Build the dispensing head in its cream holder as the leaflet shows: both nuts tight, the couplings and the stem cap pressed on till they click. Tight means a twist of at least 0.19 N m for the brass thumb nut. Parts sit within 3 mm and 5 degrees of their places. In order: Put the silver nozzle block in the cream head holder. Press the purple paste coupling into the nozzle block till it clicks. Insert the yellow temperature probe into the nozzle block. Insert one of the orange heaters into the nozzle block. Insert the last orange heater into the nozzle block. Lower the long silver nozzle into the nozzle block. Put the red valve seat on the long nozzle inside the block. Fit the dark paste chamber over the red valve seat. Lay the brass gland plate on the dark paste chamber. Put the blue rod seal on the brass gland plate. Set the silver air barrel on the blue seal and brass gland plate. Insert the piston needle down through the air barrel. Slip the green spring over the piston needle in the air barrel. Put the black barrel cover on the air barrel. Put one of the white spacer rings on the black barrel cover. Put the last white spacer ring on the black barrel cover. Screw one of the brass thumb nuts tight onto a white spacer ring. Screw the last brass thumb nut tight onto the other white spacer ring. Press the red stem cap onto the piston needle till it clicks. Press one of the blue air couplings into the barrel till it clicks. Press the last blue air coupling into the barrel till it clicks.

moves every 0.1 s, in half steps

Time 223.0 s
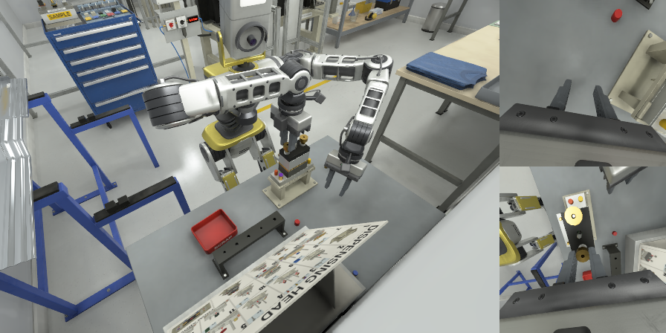C547 R522621384500600501558500418023e455563356 L563663373483597481424500565042e603595447

R500500500501608502500
R498500501501608502500
R498500501501608502500
R498500501501608502500e497466530
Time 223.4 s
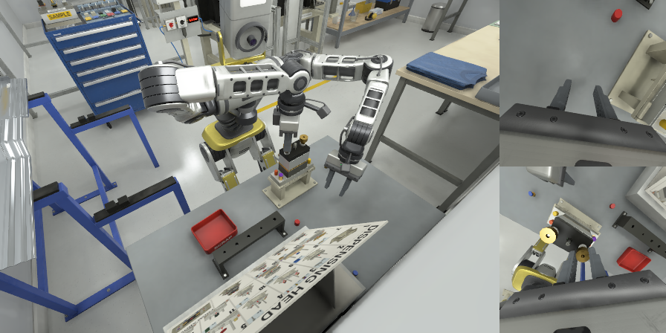C547 R522621384501600500472500404023e454556361 L563663373483597481424500565042e603595447

R498500501501610502500
R498500501501610502500
R498500501501608502500
R501500502501608502500e504466539
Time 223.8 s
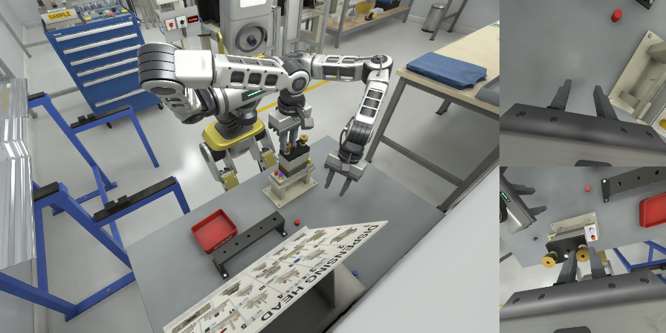C547 R522621383501600500416501445023e453549368 L563663373483597481424500565042e603595447

R501500502501608502500
R501500502500608500500e503474530
R501500502500608500500e502486518
R501500502501608502500e503492510
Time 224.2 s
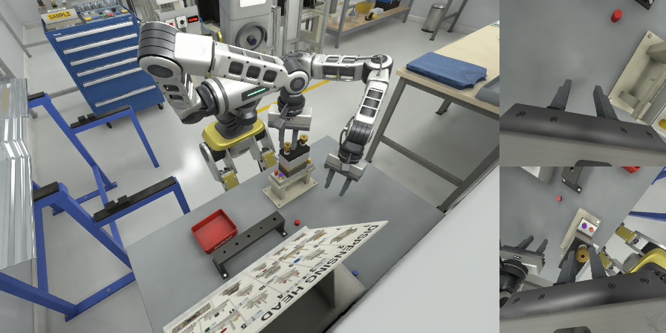C547 R522621383500600500405500531023e454544374 L563663373483597481424500565042e603595447

R501500502501608502500
R501500502501600502500
R501500502500564500500
hold
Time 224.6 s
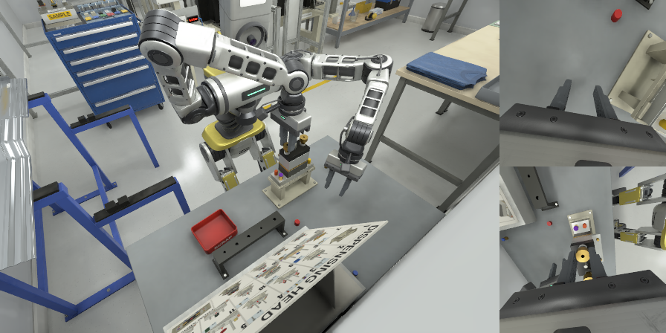C547 R522621383500600500443500582023e454540380 L563663373483597481424500565042e603595447

hold
hold
R503500501500500500511
hold
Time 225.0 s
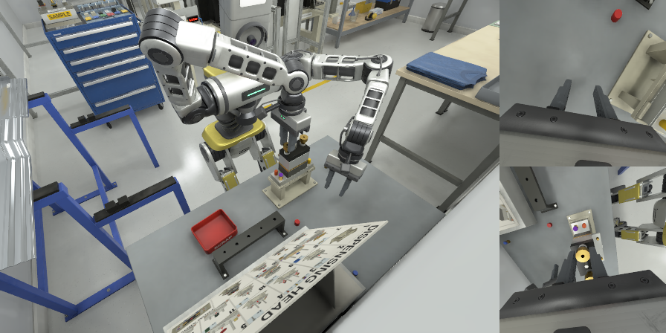C547 R522621383500600500446500584025e455540380 L563663373483597481424500565042e603595447

hold
hold
R497500499500474500500
R498500501500432500500
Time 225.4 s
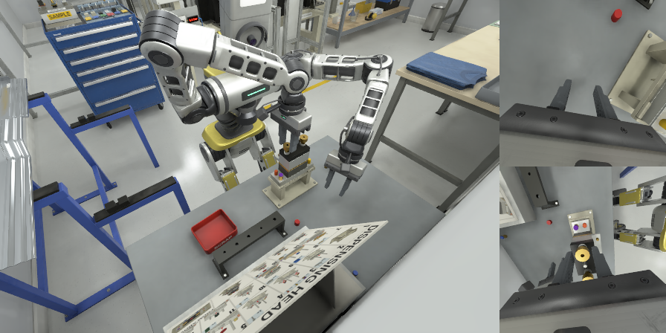C547 R522621384500600500441500581034e455541379 L563663373483597481424500565042e603595447

R499500498500404500500
R501500497500394500500
R500500500500392500500
R500500500500392500500
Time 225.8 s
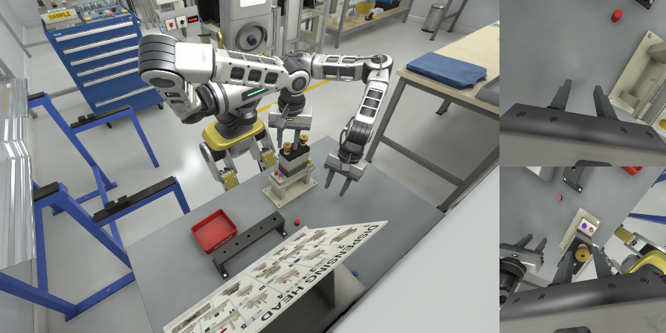C547 R522621384500600500402500519034e454548370 L563663373483597481424500565042e603595447

R500500500500392500500
R500500500500392500500e500532468
R500500500500392500500
R500500500500392500500
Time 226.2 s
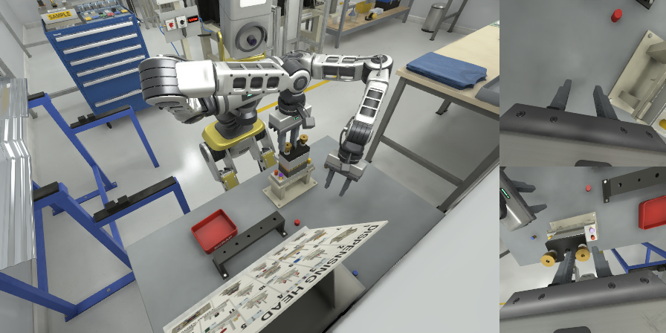C547 R522620384500600500424500435034e454555362 L563663373483597481424500565042e603595447

R500500500500392500500e503530476
R500502500500392500500
R500500500502392499500
R500500500502392499500e504528480
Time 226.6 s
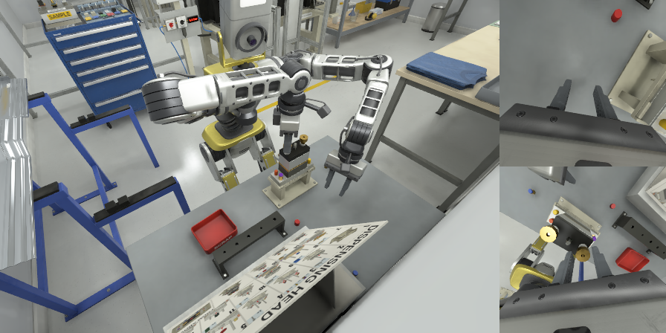C547 R522621384500600500494500400034e455562357 L563663373483597481424500565042e603595447

R500500500499392498500
R500500500499390498500
R500502500500392500500
R500502500500392500500e508526487
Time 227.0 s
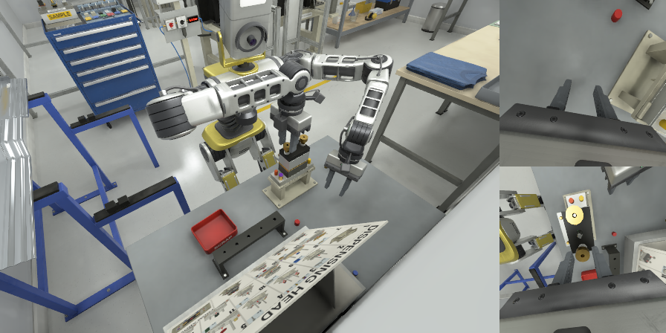C547 R522621384500600500568500426034e456568353 L563663373483597481424500565042e603595447

R500500500500392500500
R500500500500392500500
R500500500500392500500e507524489
R500500500500392500500
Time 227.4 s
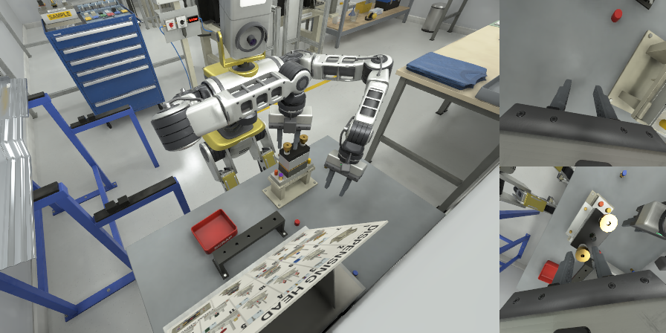C547 R522621384500600500600500497034e458574351 L563663373483597481424500565042e603595447

R500500500500392500500
R500500500500392500500
R500500500500390500500e508522493
R500500500500390500500
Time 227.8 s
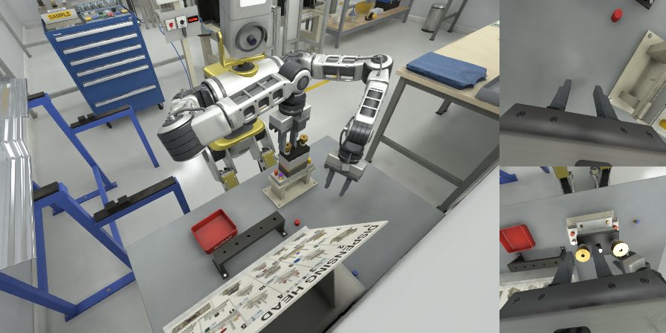C547 R522620383500600500571500570034e460579349 L563663373483597481424500565042e603595447

R500500500500392500500e507518496
R500502500500392500500e500502500
R500502500500392500500
R500500500500392500500e505512496
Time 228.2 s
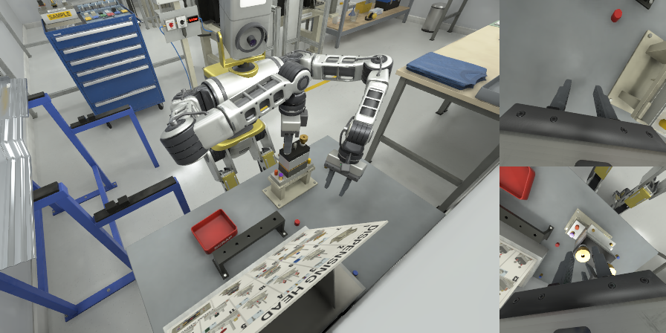C547 R522621384500600500510500600034e461582348 L563663373483597481424500565042e603595447

R500500500500416500500
R500500500500458500500
R500500500500488500500
hold
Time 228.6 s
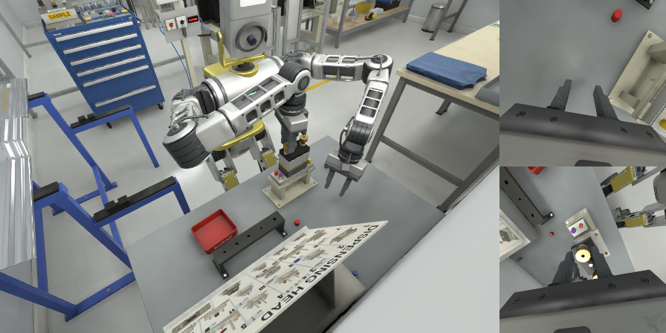C547 R522621383500600500471500596034e462584348 L563663373483597481424500565042e603595447

hold
R500500500500502500466
hold
R500500500500500500500
R500500500
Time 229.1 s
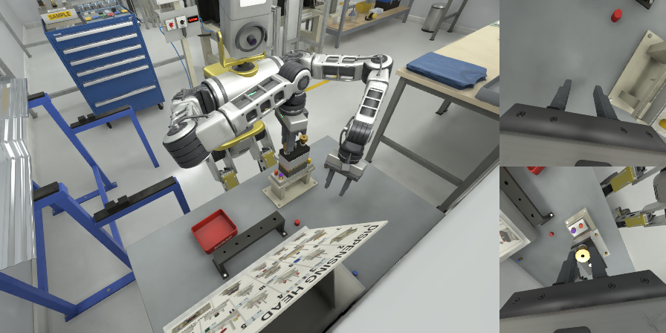C547 R522621384500600500471500596025e462583348 L563663373483597481424500565042e603595447

R500500500500524500500
R500500500500566500500
R500500500500596500500e489476506
R500500500500608500500
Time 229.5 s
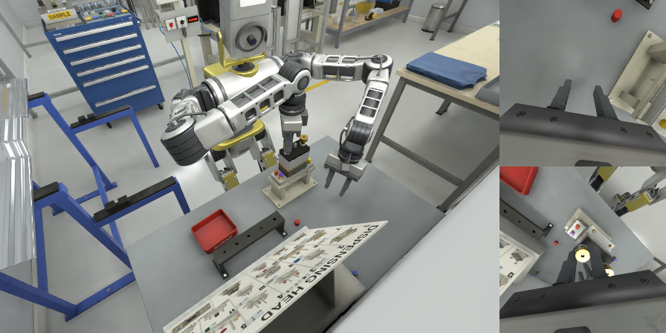C547 R522621384500600500502500600025e461581348 L563663373483597481424500565042e603595447

R500500500500610500500
R500500500500608500500
R500500500500608500500e490472509
R500500500501608502500
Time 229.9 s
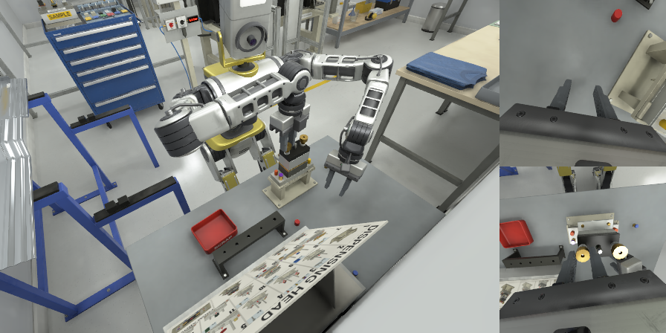C547 R522621384500600500580500560025e459576350 L563663373483597481424500565042e603595447

R500500500501608502500
R500500500500608500500e492472513
R500500500498610501500
R500500500501610502500
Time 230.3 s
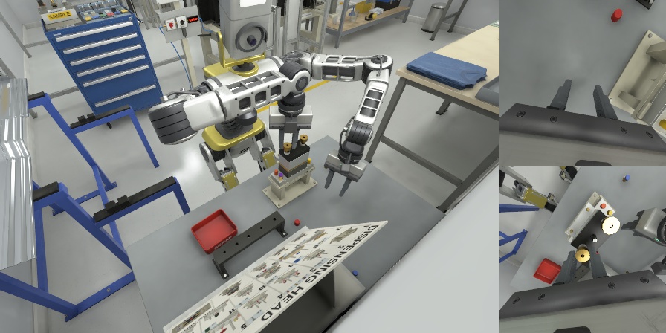C547 R522621384500600500600500495025e457570352 L563663373483597481424500565042e603595447

R500500500501608502500e492470515
R500500500501608502500
R500500500501608502500
R500500500501608502500e493470519
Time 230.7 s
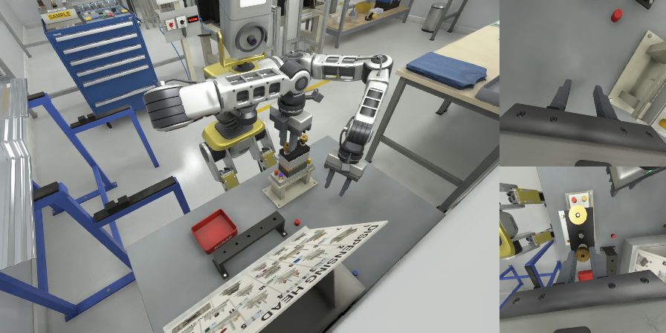C547 R522621384500600500566500425025e455564356 L563663373483597481424500565042e603595447

R500500500501608502500
R500500500501608502500
R500500500500608500500e495468525
R500500500500610500500
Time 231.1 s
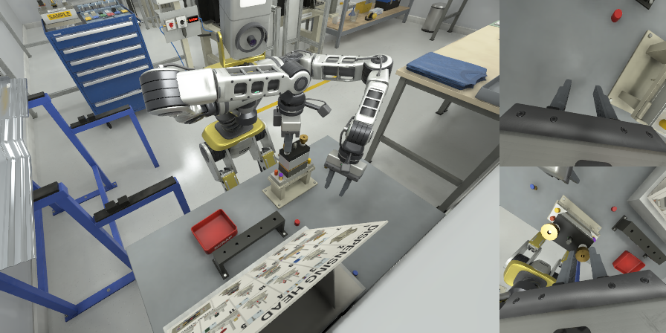C547 R522621384500600500482500402025e454557360 L563663373483597481424500565042e603595447

R500500500500610500500
R500500500500608500500e499466530
R500500500501608502500
R500500500501608502500
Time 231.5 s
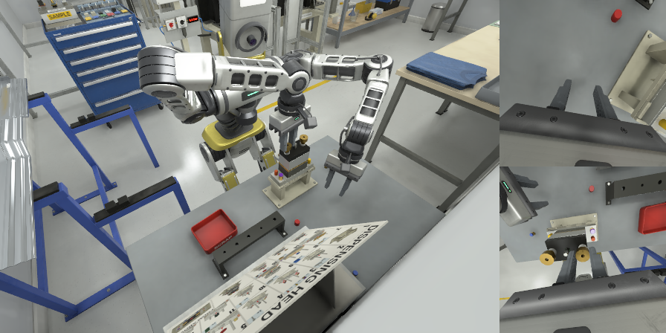C547 R522621384500600500423500437025e454550366 L563663373483597481424500565042e603595447

R500500500500608500500
R500500500498608501500e504464545
R500500500501608502500e505474534
R500500500501608502500e502492512
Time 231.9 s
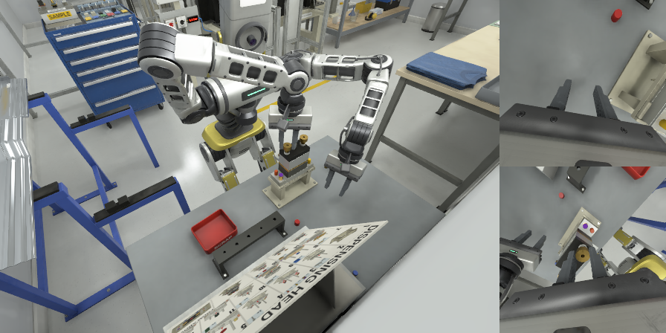C547 R522621383500600500402500522025e454544374 L563663373483597481424500565042e603595447

R500500500501608502500e503494510
R501500502501608502500
R501500502501584502500
R500500500501542502500
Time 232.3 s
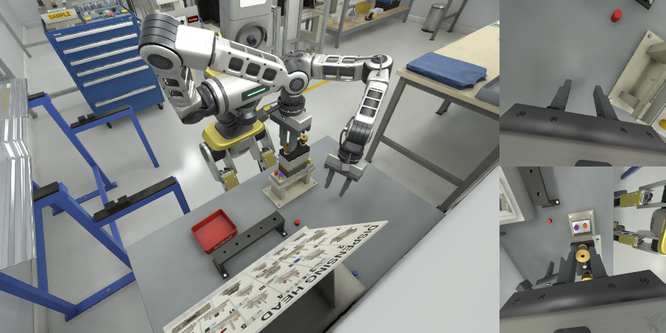C547 R522621383500600500438500578025e454541379 L563663373483597481424500565042e603595447

R500500500500512500500
hold
hold
R500500500500498500510
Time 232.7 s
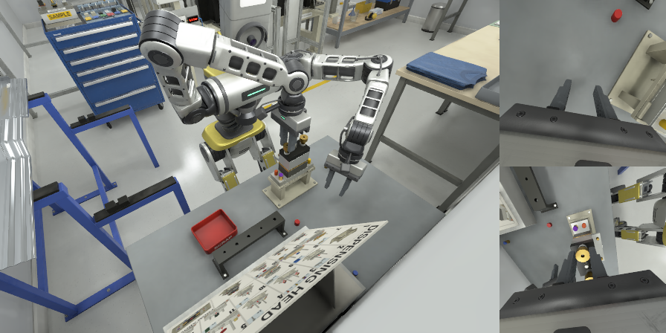C547 R522621383500600500446500584025e455541379 L563663373483597481424500565042e603595447

hold
R500500500500500500500
hold
R500500500500476500500
R500500500500434500500
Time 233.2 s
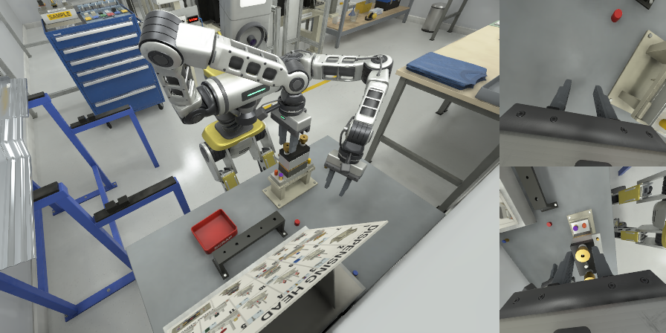C547 R522621384500600500441500581035e454541378 L563663373483597481424500565042e603595447

R500500500500402500500
R500500500500392500500
R500500500500392500500
R500500500500392500500
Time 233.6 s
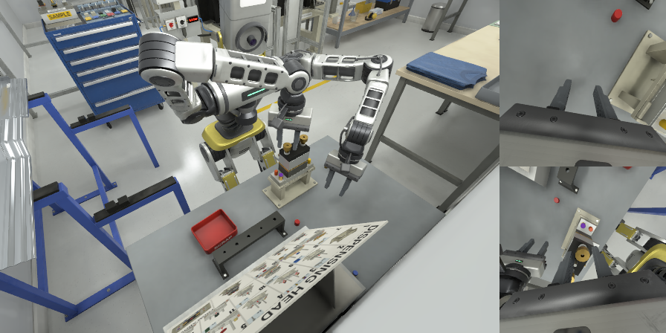C547 R522621384500600500402500518035e454548369 L563663373483597481424500565042e603595447

R500500500500392500500
R500500500502392499500e501530470
R500500500502392499500
R500500500499392498500
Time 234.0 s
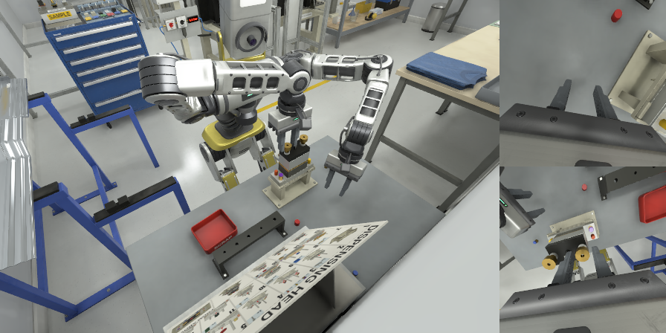C547 R522621384500600501418500442035e454555362 L563663373483597481424500565042e603595447

R500502500499392498500
R500502500500392500500
R500500500500392500500e507528481
R500500500500392500500
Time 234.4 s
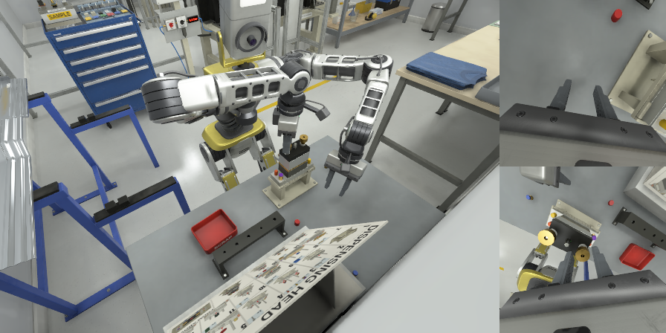C547 R522621384500600500485500401035e455562357 L563663373483597481424500565042e603595447

R500500500500392500500
R500500500500392500500e505528484
R500500500500392500500
R500500500500392500500
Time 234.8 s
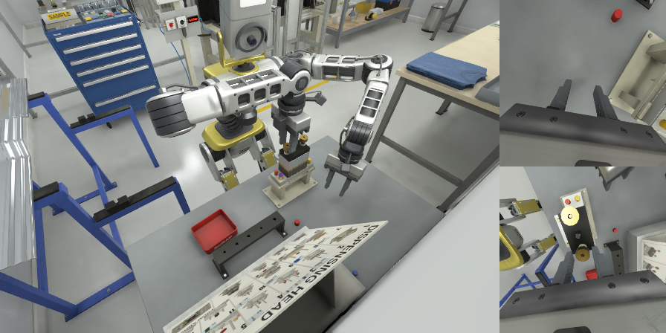C547 R522621384500600500552500414035e457568353 L563663373483597481424500565042e603595447

R500502500502392499500e506526487
R500502500500392500500
R500500500500392500500
R500500500500392500500
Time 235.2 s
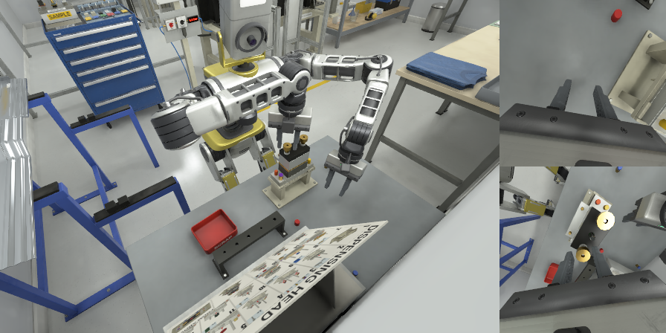C547 R522621384500600500597500477035e458574351 L563663373483597481424500565042e603595447

R500500500500392500500e508522491
R500500500500390500500
R500500500500390500500
R500502500500392500500
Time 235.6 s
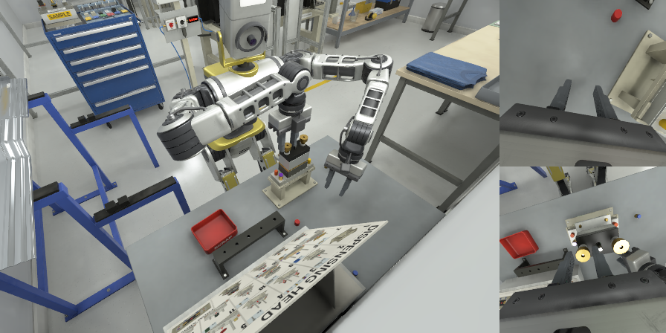C547 R522621383500600500578500563035e460580349 L563663373483597481424500565042e603595447

R501500502500392500500e507516496
R501500502500392500500e498496501
R500500500500392500500
R499500498500392500500e503512497
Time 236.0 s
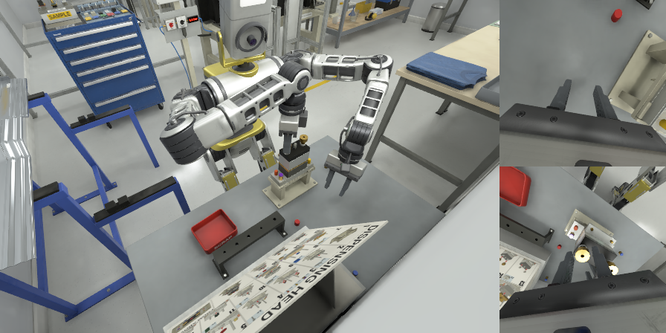C547 R522621384500600500510500600035e461582348 L563663373483597481424500565042e603595447

R500500500500416500500
R500500500500458500500
hold
hold
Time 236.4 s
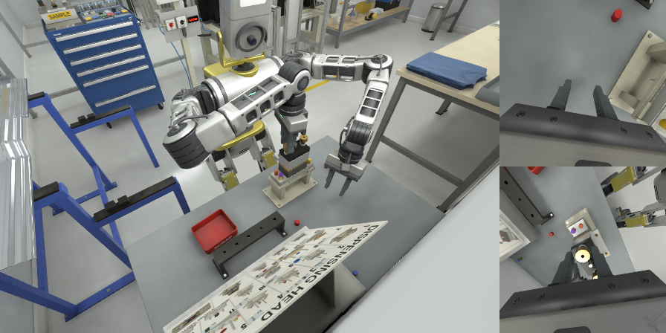C547 R522621384500600500471500596035e462584348 L563663373483597481424500565042e603595447

hold
R500500500500500500465
hold
hold
hold
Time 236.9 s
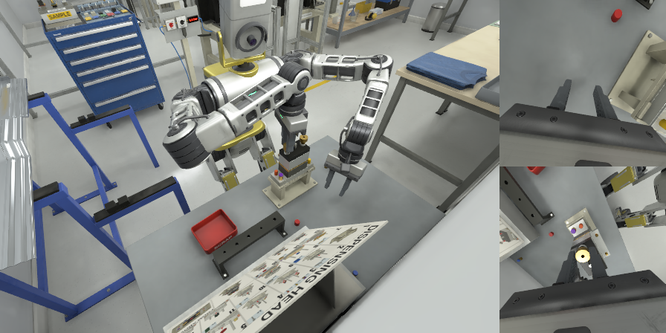C547 R522621384500600500471500596025e462584348 L563663373483597481424500565042e603595447

R500500500500524500500
R500500500500566500500
R500500500500598500500
R500500500500608500500e490472507
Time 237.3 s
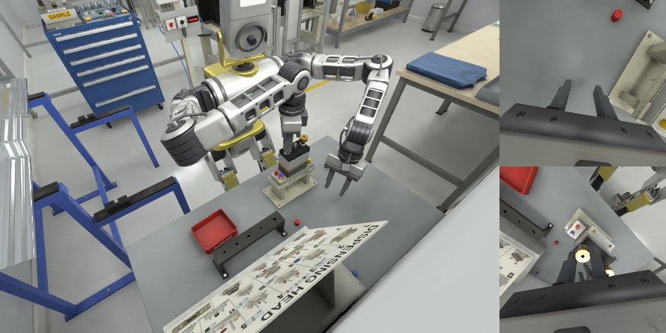C547 R522621384500600500513500599025e461582348 L563663373483597481424500565042e603595447

R500500500500608500500
R500500500500608500500
R500500500500608500500e490474509
R500500500500608500500
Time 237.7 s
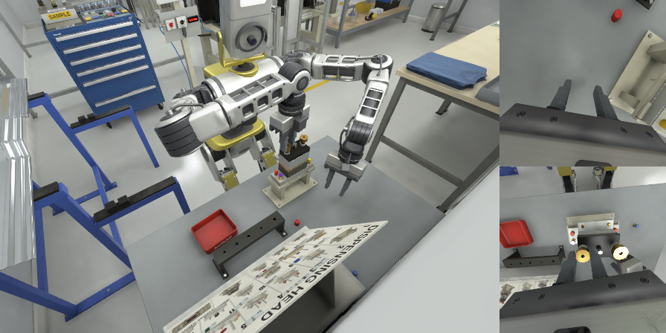C547 R522621384500600500580500560025e459576350 L563663373483597481424500565042e603595447

R500500500500610500500
R500500500500610500500e491472511
R500500500501608502500
R500500500501608502500
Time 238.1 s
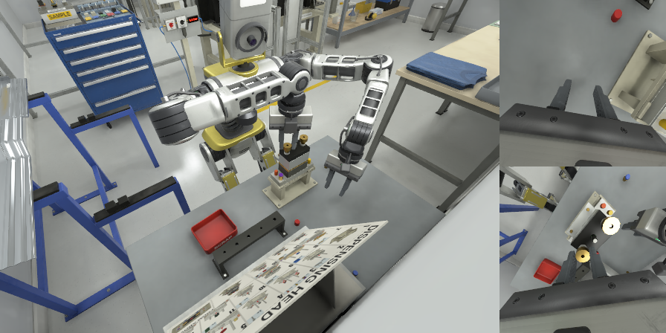C547 R522621384500600500599500485025e457570352 L563663373483597481424500565042e603595447

R500500500500608500500e492470515
R500500500500608500500
R500500500501608502500
R500500500501608502500e494468521
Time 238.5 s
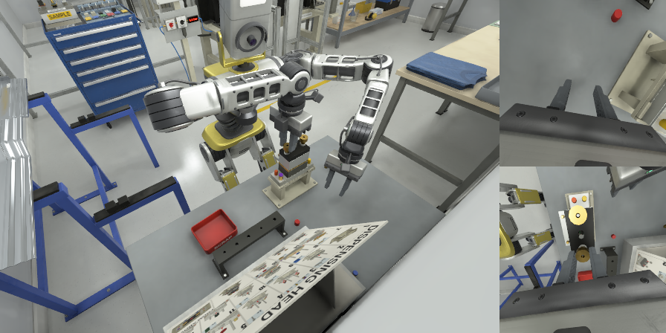C547 R522621384500600500558500419025e456565355 L563663373483597481424500565042e603595447

R500500500501608502500
R500500500501610502500
R498498501501610502500
R498498501500608500500e496466527
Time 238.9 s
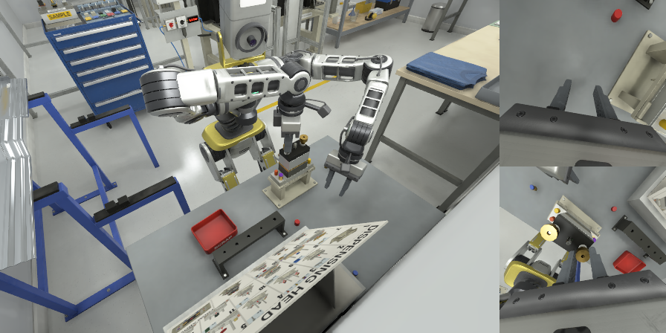C547 R522621384500600500491500400025e454558360 L563663373483597481424500565042e603595447

R498498501500608500500
R500498500501608502500
R500498500501608502500
R501498502500608500500e499464538
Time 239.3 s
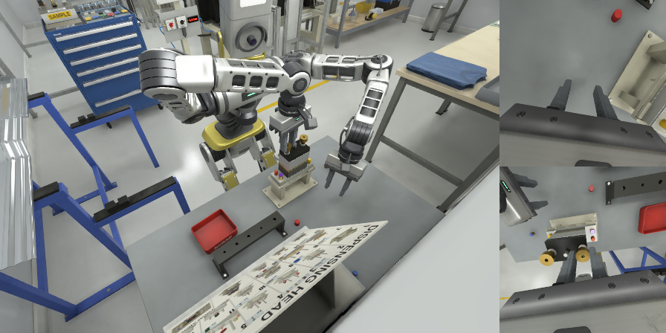C547 R522621383500600501423500437025e454551366 L563663373483597481424500565042e603595447

R501498502498608501500
R501498502500608500500
R501498502500608500500
R501498502501608502500e504488518
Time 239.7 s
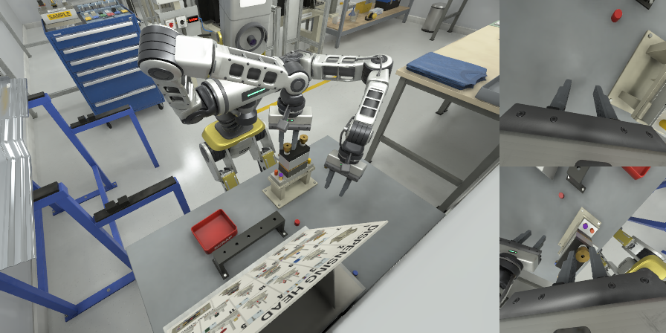C547 R522621383500600500401500511025e454544374 L563663373483597481424500565042e603595447

R501498502501608502500e502496506
R501498502500608500500
R501498502500584500500
R501498502500542500500
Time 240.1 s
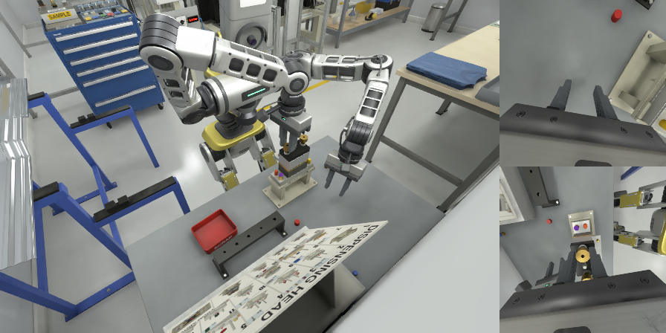C547 R522621383500600500442500581025e454542378 L563663373483597481424500565042e603595447

hold
hold
R501498502500500500510
hold
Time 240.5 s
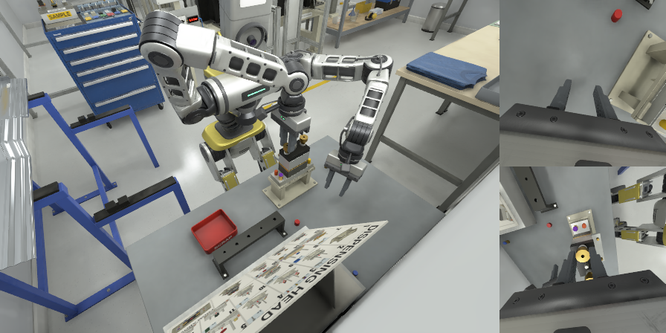C547 R522621384500600500447500585033e455541379 L563663373483597481424500565042e603595447

hold
hold
R499502498500492500500
R499502498500454500500
